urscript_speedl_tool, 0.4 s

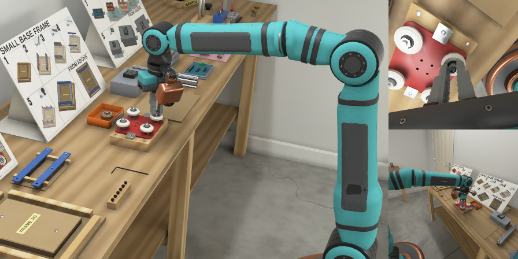R -50 865 1732, 0 100 0, 89 0 45, 12. Camera 944, 3 47 88, 100 -7 0

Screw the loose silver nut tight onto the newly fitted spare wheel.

speedl(in_tool([0.000, 0.001, 0.000, 0.00, 0.00, 2.09]), a=5)
rq_move(255)
